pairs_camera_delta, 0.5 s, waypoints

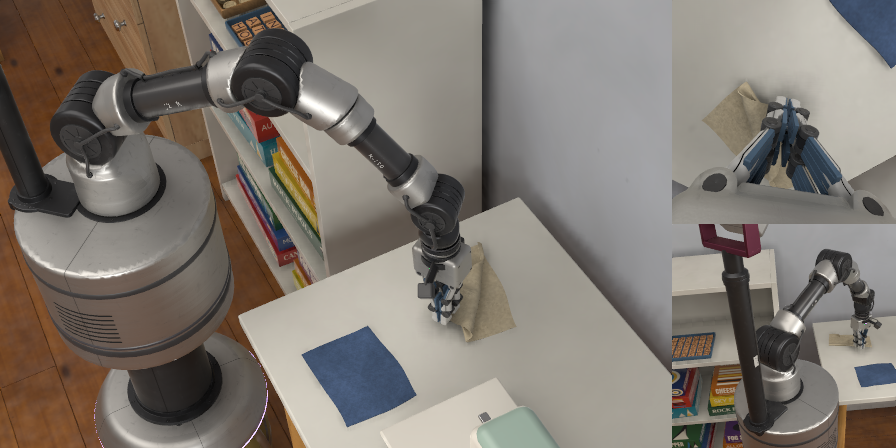R 188 142 1915, 12 67 73, -82 -35 45, 2. Camera 2281, -9 -68 -73

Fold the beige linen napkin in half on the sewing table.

position x=+31 y=-24 z=-32 rotation rx=-1.4 ry=-5.9 rz=-19.8 grip=+2
